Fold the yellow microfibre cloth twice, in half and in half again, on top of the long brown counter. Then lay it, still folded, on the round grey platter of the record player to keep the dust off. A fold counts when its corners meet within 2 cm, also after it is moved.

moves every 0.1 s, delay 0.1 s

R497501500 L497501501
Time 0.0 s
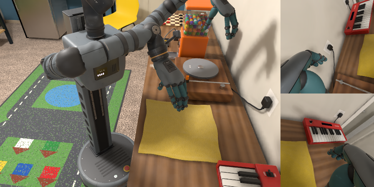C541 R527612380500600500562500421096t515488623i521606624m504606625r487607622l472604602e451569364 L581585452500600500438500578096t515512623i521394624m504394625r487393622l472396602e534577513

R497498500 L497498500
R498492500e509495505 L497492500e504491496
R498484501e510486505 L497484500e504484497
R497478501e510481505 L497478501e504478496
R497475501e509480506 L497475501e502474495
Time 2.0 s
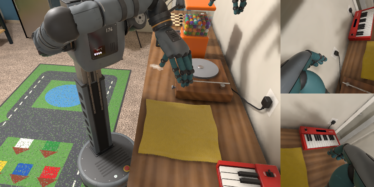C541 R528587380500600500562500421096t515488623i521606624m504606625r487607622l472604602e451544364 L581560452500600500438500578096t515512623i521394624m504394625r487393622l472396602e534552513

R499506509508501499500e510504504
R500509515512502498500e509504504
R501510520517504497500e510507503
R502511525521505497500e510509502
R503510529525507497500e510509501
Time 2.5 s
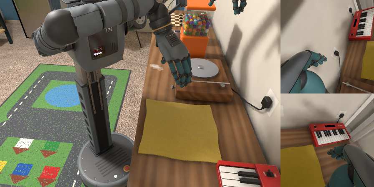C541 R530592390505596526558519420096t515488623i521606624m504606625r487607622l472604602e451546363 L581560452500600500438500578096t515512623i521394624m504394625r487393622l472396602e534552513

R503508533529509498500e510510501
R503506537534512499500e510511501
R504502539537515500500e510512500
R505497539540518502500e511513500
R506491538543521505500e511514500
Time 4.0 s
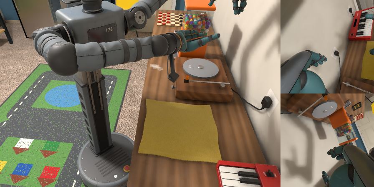C541 R563578402600494495506529596096t515488623i521606624m504606625r487607622l472604602e451563355 L581560452500600500438500578096t515512623i521394624m504394625r487393622l472396602e534552513

R510534454552534529500
R503542456549534528500
R495549460546534527500
R488553465543534526500
R482552469539533523500
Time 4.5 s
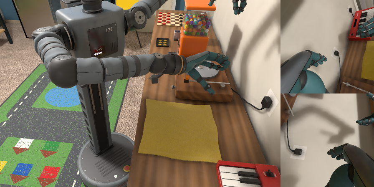C541 R562603380572558462562469572096t515488623i521606624m504606625r487607622l472604602e450571353 L581560451500600500438500578096t515512623i521394624m504394625r487393622l472396602e534552513

R477548471533531520500e503523500
R473545475529528518500e502527500
R471543481525525518500e501527501
R470540487521521517500e501523502
R470536492518518516500e502520503
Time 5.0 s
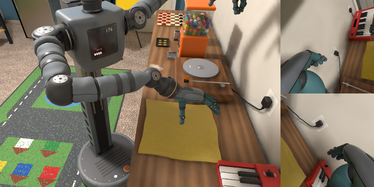C541 R547629368528593478596474511096t515488623i521606624m504606625r487607622l472604602e445584350 L581560451500600500438500578096t515512623i521394624m504394625r487393622l472396602e534552513

R472530496516515514500e502517503
R475525499513512512500e504515504
R480519500510509510500e504511504
R484513501507506507500e505508504
R490508501504503504500
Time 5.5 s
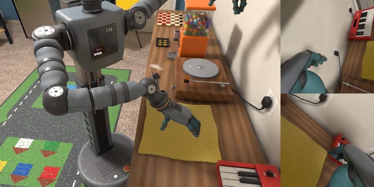C541 R534642368505600498599495486096t515488623i521606624m504606625r487607622l472604602e441591350 L581560451500600500438500578096t515512623i521394624m504394625r487393622l472396602e534552513

R495503501502501502500
hold
R498500500
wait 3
R497500501
R496500501
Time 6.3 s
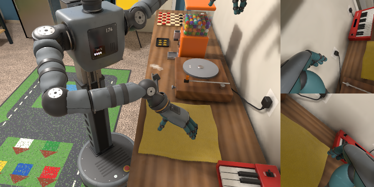C541 R533643368503600500599497485096t515488623i521606624m504606625r487607622l472604602e441591350 L581560451500600500438500578096t515512623i521394624m504394625r487393622l472396602e534552513

R496500501
hold
hold
L497501500r500501500
Rt500506501i500494501m500494500r500494500l500496502 L494506496500498500500t500494501i500506501m500506500r500506500l500504502
Rt500511501i500489501m500488500r500488500l500491504 L491512491501496501500t500489501i500511501m500512500r500512500l500509504
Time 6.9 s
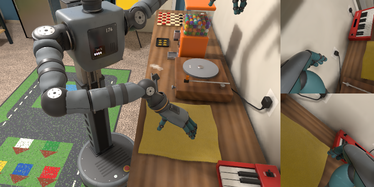C541 R533643368503600500599497485096t515489623i521604625m504605625r487605622l472603603e440591350 L580561451500600500436500577096t515511623i521396625m504395625r488395622l472397603e534553513

Rt500511501i500488501m500488500r500488500 L488519485502495501500t500488501i500512501m500512500r500512500
Rt500512500i500488500m500488500r500488500 L485526480502492502500t500487500i500512500m500512500r500512500
Rt500512500i500489500m500488500r500488500l501495503 L482533476502490503500t500488500i500511500m500512500r500512500l501505503
Rt500512500i500489500m500488500r500488500l501490503 L480539474502489503500t500488500i500511500m500512500r500512500l501509503
Rt500506500i500498500m500498500r500494500 L479542474502489502500t500494500i500502500m500502500r500506500l501510503
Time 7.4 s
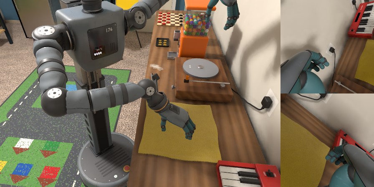C541 R533643368503600500599497485061t515508624i521584626m504585625r488585622l472592608e440591350 L573576439495600504425494566061t515491624i521416626m504415625r488415622l472408608e535553512

Rt501521498i500490499m500495499r500496500l500491501 L479543476502488503500t501479497i500510499m500505499r500504500l500509501
Rt500502500i500497500m500497500 L480544479501488503500t500498500i500503500m500503500
Rt501512498i500492499m500494499 L480545481501489502500t500488498i500509499m500507499
Rt499493500i500502500m500499500 L481546483501490502500t499508501i500498500m500501500
L482546484500490502500
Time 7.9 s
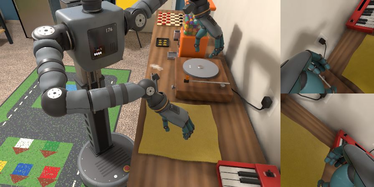C541 R533643368503600500599497486042t516521623i521577625m504579625r488581622l472583609e441591350 L563601428490599507413488549041t515479623i521424625m504421625r488419622l472417609e538547505

Rt499492501 L482548487500489502500
L482549490500490502500
L483549492500491502500
L484549495499491501500
L486546498499492501500
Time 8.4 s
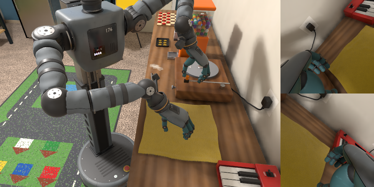C541 R533643368503600500599497485052t515513624i521580625m504580625r488581622l472583609e441591350 L554628422486599506407485533052t515486624i521420625m504420625r488419622l472417609e545544487

L488540500500493500500
L490533501500494500500
L491527501499496500500
L494520502499497500500
L495513502500498500500
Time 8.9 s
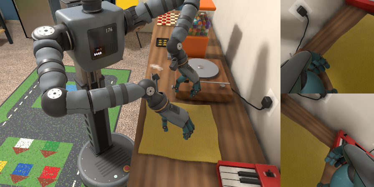C541 R533643368503600500599497486052t515513624i521580625m504580625r488581622l472583609e441591350 L550645423485599504404484524052t515486624i521420625m504420625r488419622l472417609e551551475

L496506501
L497502500
hold
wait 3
L497501501
L496501501
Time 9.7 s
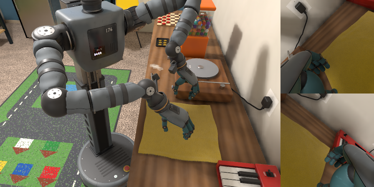C541 R533643368503600500599497485052t515513624i521580625m504580625r488581622l472583609e441591350 L550647423485599504404485523052t515486624i521420625m504420625r488419622l472417609e552552474

hold
hold
hold
L503485504501505501500
L509470509501510502500
L511462511501512503500
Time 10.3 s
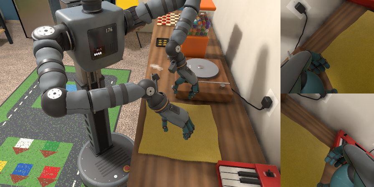C541 R533643368503600500599497486052t515513624i521580625m504580625r488581622l472583609e441591350 L551642424484599505405483528052t515486624i521420625m504420625r488419622l472417609e549549483

L511461511502513503500
L510465508501512503500
L507473506501510502500e489496517
L503485504
L500495502
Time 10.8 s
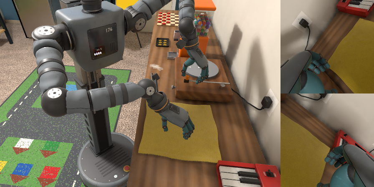C541 R533643368503600500599497486052t515513624i521580625m504580625r488581622l472583609e441591350 L557625429480598510414478546052t515486624i521420625m504420625r488419622l472417609e541544498

hold
hold
hold
L498500501
L499500503
L501499505499498500500
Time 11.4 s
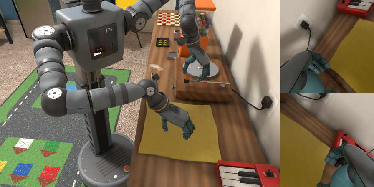C541 R533643368503600500599497485052t515513624i521580625m504580625r488581622l472583609e441591350 L558625429481597511414478546052t515486624i521420625m504420625r488419622l472417609e540545499

L502499507499497499500
L502499509500496499500e502509506
L503499511499495500500e502512508
L503500512499495500500e501512510
L503501512499495500500e502515510
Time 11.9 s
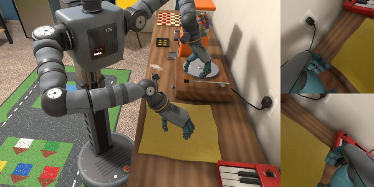C541 R533643368503600500599497486052t515513624i521580625m504580625r488581622l472583609e441591350 L561624434480598508410479539052t515486624i521420625m504420625r488419622l472417609e539548504

L502502512499494500500e503520511
L501503512499494501500e503521511
L499505510498495501500e503522510
L498505508498495501500e504525509
L496506505499496502500e506527507
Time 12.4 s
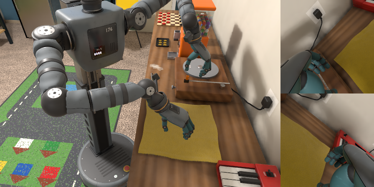C541 R533643368503600500599497486052t515513624i521580625m504580625r488581622l472583609e441591350 L562626439478597502407478530052t515486624i521420625m504420625r488419622l472417609e538556512

L495507502499498502500e508530503
L494508499499499502500e509531502
L492507497499499502500e509529500
L491506494499500502500e510528496
L491505492499502501500e511527492
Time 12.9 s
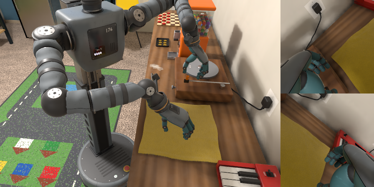C541 R533643368503600500599497486052t515513624i521580625m504580625r488581622l472583609e440591350 L559630438473596499408474528052t515486624i521420625m504420625r488419622l472417609e540569513

L491505490500503500500e512523490
L491503489501503500500e513518487
L492502489501504500500e512514487
L493501489501504499500
L493500490501504498500
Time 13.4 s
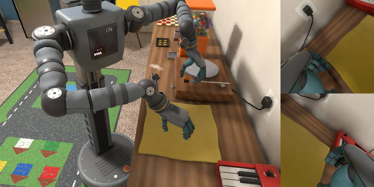C541 R533643368503600500599497485052t515513624i521580625m504580625r488581622l472583609e440591350 L556632432473596502410474534052t515486624i521420625m504420625r488419622l472417609e545577508

L494498491502504497500
Re510501503 L495498492502504497500e509505487
L495498492502503497500e508502488
L496497493501503497500e508501489
L496498495501503498500e506501491
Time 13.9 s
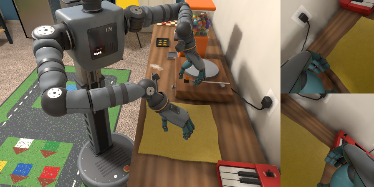C541 R533643368503600500599497486052t515513624i521580625m504580625r488581622l472583609e441591350 L554631428479597507411478539052t515486624i521420625m504420625r488419622l472417609e549579502

L497498497501502498500e505501493
L497498497e503501494
L497499498501501499500e503501496
Le502501498
L498500500500500500500
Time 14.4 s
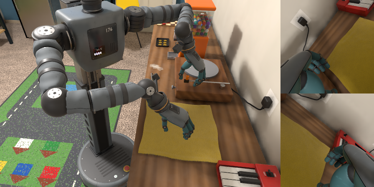C541 R533643368503600500599497486052t515513624i521580625m504580625r488581622l472583609e441591350 L554630427481598509411479541052t515486624i521420625m504420625r488419622l472417609e550579500

hold
hold
R499504500 L495510498499497499500
R502509500 L492521496498494498500
R504515500 L490532495498491496500
R505519499 L489540496498489494500
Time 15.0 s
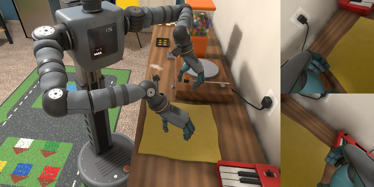C541 R534646368503600500599497486052t515513624i521580625m504580625r488581622l472583609e442593351 L552636426483598506408482536052t515486624i521420625m504420625r488419622l472417609e551582497

R505523499 L487543498498489492500
R505526500 L487543500498489491500e506520477
R504530500 L488543502498491490500
R502533500499501500500 L490540503498493490500
R500528500 L492530503498495493500
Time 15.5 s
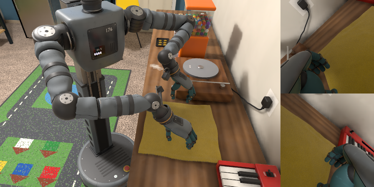C541 R538660367503600500599497485052t515513624i521580625m504580625r488581622l472583609e446601355 L547660426498600500402498518052t515486624i521420625m504420625r488419622l472417609e553595485

R499520501 L495518502499498496500
R498510501 L497508501
L498503501500500499500
hold
R497500501
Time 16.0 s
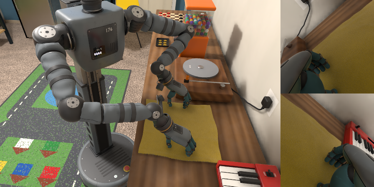C541 R539667367503600499599497485052t515513624i521580625m504580625r488581622l472583609e446604357 L546667426504600499401504515052t515486624i521420625m504420625r488419622l472417609e553598484

hold
R498503501501499499500 L499502500501500500500
R499506502 L500505500
R498508502 L499506500
R498508502 L498506501
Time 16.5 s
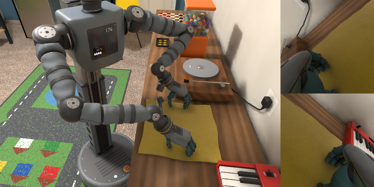C541 R539669367504600500599496486053t514512624i521580625m504580625r488581622l472583609e447605357 L547669426503600500401504515052t515486624i521420625m504420625r488419622l472417609e553599483

R497508501t501501500 L498505500
L498504500
hold
Rt502502500 Lt501501500
Lt501502500
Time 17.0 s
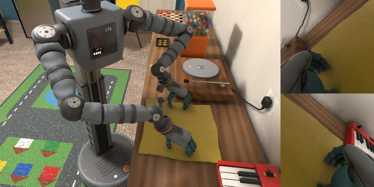C541 R539669367503600500599497486053t514512624i521580625m504580625r488581622l472583609e447605358 L547669426503600499401503515052t514486624i521420625m504420625r488419622l472417609e552599483

Rt502503501m500500501 L498504501
Lt501502501
Rt503504501 Lm500500501
R496507501t502504500i500498500m500497500r500497500l500497500 Lt501498501i500503501m500502501r500503500l500503500
R496506501t501505500i500495500m500495500r500495500l500495500 Lt501496500i500505500m500505500r500505500l500506500
Rm500495500r500495500l500495500 Lm500505500r500505500
Rt501505500i500495500m500495500r500495500l500495500 Lt501495500i500506500m500505500r500505500l500506500
R497505501i500495500m500495500r500495500l500495500 Li500505500m500505500r500505500l500506500
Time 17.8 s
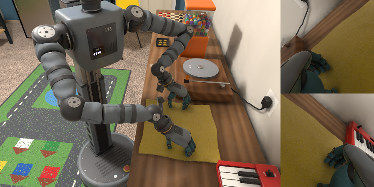C541 R539669367503600500599497486048t514512624i521576625m504576626r488576622l472578609e447605358 L547669426503600499401503515046t514485624i521424625m504424625r488424622l472423609e552599483

Rm500495500r500495500l500495500 L499503501i500505500m500505500r500505500l500505500
Rt501501500i500496500m500495500r500495500l500495500 Lt501495500i500506500m500505500r500505500l500505500
Ri500496500m500495500r500495500l500495500 Lt501494500i500505500m500505500r500505500l500505500
Ri500496500m500494500r500495500l500495500 Li500505500m500505500r500505500l500505500
Ri500496500m500494500r500495500l500495500 Lt501493500i500506500m500505500r500505500l500505500
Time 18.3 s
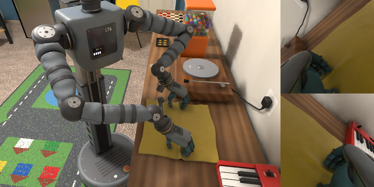C541 R539669367503600500599497486042t514512624i521569625m504569626r488568622l472570609e447605358 L547669426503600499401503515037t514484625i521432626m504431625r488432622l472431609e552599483

Ri500496500m500494500r500495500l500495500 Li500506500m500505500r500505500l500505500
Ri500496500m500494500r500495500l500495500 Lt500493500i500506500m500505500r500505500l500505500
Ri500496500m500494500r500495500l500495500 Lt500493500i500506500m500505500r500505500l500505500
R496506501i500496500m500494499r500495500l500495500 Lt500492500i500507500m500505500r500505500l500505500
Ri500496500m500494499r500495500l500495500 Lt501491500i500507500m500505500r500505500l500505500
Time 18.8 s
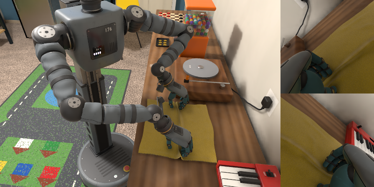C541 R539669367504600500599496486035t514512624i521563625m504560626r488561622l472562609e447605358 L547669426503600499401503515025t514479625i521440626m504439625r488439622l472439609e552599483

Ri500496500m500495500r500495500l501495500 Lt501491499i500507499m500505500r500505500l501505500
Ri500496500m500495500r500495500l501495500 Lt501491499i500508499m500505500r500505500l501505500
Ri500496500m500495500r500494500l500495500 Lt500491499i500507499m500505500r500505500l500505500
Ri500496500m500495500r500494500l500495500 Li500506499m500505500r500505500l500505500
Ri500496500m500495500r500494500l500495500 Lt500498500i500505499m500506500r500506500l500505500
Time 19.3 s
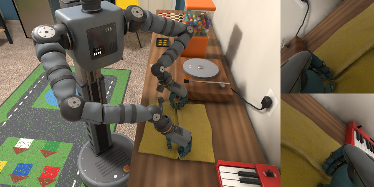C541 R539669367504600500599496486027t514512624i521556625m504552625r488552622l472553609e447605358 L547669426503600499401503515008t515471625i521449626m504446626r488448622l472448609e552599483

R496505500i500496500m500495500r500495500l500496500 Lm500506499r500505500
Ri500496500 Lt500495499i500502499m500502499
R496506500i500496500 Lt502477493i498511496m500505497
Ri500496500 Lt504461483i497519491m501509494
Ri500496499 Lt507452473i497526485m501513492
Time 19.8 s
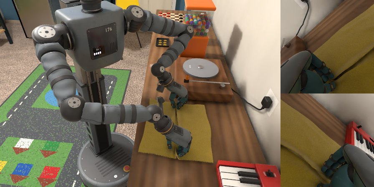C541 R540669367504600500599496486022t514512624i521550625m504547625r488547622l472549609e447605358 L547669426503600499401503515004t515468625i521450625m504449625r488453622l472451609e552599483

Rt502527496i499492496m500495497
Rt504545488i498485492m501491495 L498504501i496527485
Rt506555478i498481489m501488493 Lt506455474m500513493
Rt506547478i498481488 L498504501
Rt506545478 Lt506455474m500514493
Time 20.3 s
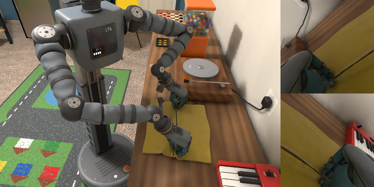C541 R539669367504600500599496486003t515527623i521544623m504544624r488547622l472549609e447605358 L547669426504600499401504515001t516466624i522450626m504450625r488453622l472451609e552599483

Rt506545478 Lt506454474
Rt506545477i497478487
Lt506454473m500514492
Rt506545477 Lm500515492
Rt506546477
R497504501 L498503501
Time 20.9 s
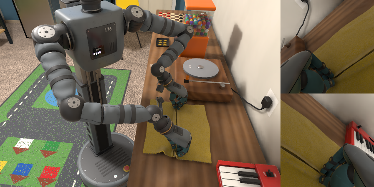C541 R539669367504600500599496486002t516528624i521545624m505545624r488547622l472549609e447605358 L547669426504600499401504515000t516465624i522450626m504450626r488453622l472451609e552599483

R496498500500501502500 L499496501501501501500
R496488500500502503500t506546476 L501486500502502503500t506454473
R494472501500505505500 L504471499502504505500
R490459502501507507500 L504460499501507507500
R484455504502510509500 L504456500502510509500
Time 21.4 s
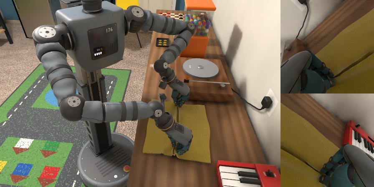C541 R538661367498600500598502480002t515529624i521545624m505546625r488547622l472549609e448599355 L549660426497600502402497520000t516465624i522450626m504451626r488453622l472451609e553591489

R480457506502512510500e511473498 L505457500503512510500
R477461508503513510500e511473499 L505461500503514509500
R475465510504515510500e509480501 L504466500503515509500
R472470513504516509500e508485502 L501471501504515508500
R469475516504516508500e507487502 L498475502504516507500
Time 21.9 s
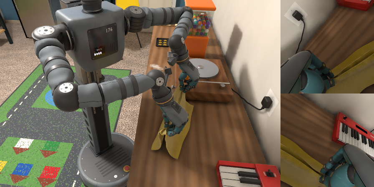C541 R527639372482598509588520458002t514529624i521545624m505546625r488547622l472549609e448587352 L552639426482598509412479542000t517465624i522450626m504451626r488453622l472451609e550581499

R467481519504516507500t507546476e504491501 L496481503504516507500
R466487522504516506500e505494502 L494486503504516506500
R469492521503514505500 L492492504503514504500
R473497518503512504500 L491497504503512503500
R480500515502508503500 L493500503502509501500
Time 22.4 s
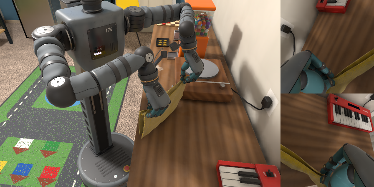C541 R510630383477595521571531437002t514529624i521545624m505546625r488547622l472549609e445583351 L549630428476595522430468563000t517465624i522450626m504452625r488453622l472451609e549579501

R486501510501505502500 L494501502501505501500
R492501505 L496501502
R495501502 L497500501500501500500
hold
R498501500
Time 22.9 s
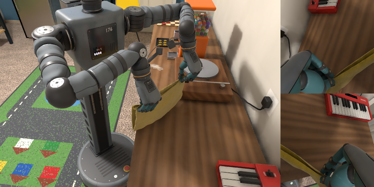C541 R506630387476594524565534432001t513529624i521545624m505546625r488547622l472549609e445584351 L548630429477594525435466568000t517465624i522450626m504452625r488453622l472451609e549579502

hold
hold
hold
hold
hold
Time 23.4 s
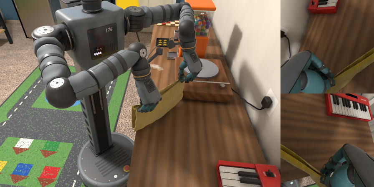C541 R506631387476594524565534432001t513529624i521545624m505546625r488547622l472549609e445584351 L548630429477594525435466568000t517465624i522450626m504452625r488453622l472451609e549579502

hold
hold
hold
hold
hold
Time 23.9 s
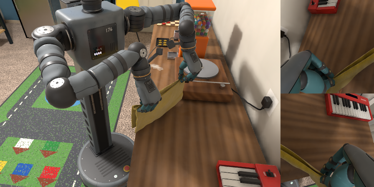C541 R506631387476594524566534432001t513529624i521545624m505546625r488547622l472549609e445584351 L548630429477594525435466568000t517465624i522449626m504452625r488453622l472451609e549579502

hold
hold
hold
hold
hold
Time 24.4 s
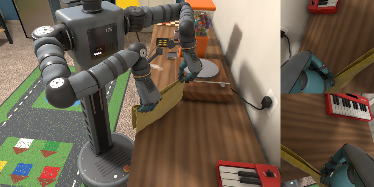C541 R506631387476594524566534432001t513529624i521545624m505546625r488547622l472549609e445584351 L548630429477594525435466568000t517465624i522449626m504452625r488453622l472451609e549579502

hold
hold
hold
hold
hold
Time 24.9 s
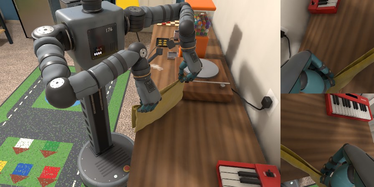C541 R506631387476594524566534432001t513529624i521545624m505546625r488547622l472549609e445584351 L548630429477594525435466568000t517465624i522449626m504452625r488453622l472451609e549579502

hold
hold
R502504497501501500500 L502505496
R506509492 L507511492
R512516486 L512516486501500500500
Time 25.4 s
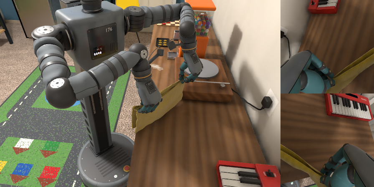C541 R508632385476594525565535432001t513529624i521544624m505546625r488547622l472549609e445585351 L550632428477594525435466568000t517465624i522449626m504452625r488453622l472451609e550579500

R516521481 L516520481501500501500
R519524478501500501500 L519523478
R520524477 L520524477501500500500
R520524477501500501500 L521524478501500501500
R520524477501500501500 L521524478501500501500e507510471
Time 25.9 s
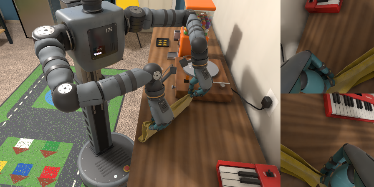C541 R519645373474593527564537433001t513529624i521544624m505546625r488547622l472549609e449590353 L561645416474593527436463567000t517465624i522450626m504452625r488453622l472451609e555585487

R520525478501500501500 L520524477501500501500e506510469
R520525478501500501500 L520524477e505511465
R520526478502500501500 L520525478501500501500
R518525479502500501500 L519524479501500501500
R514522483 L515522483501500501500
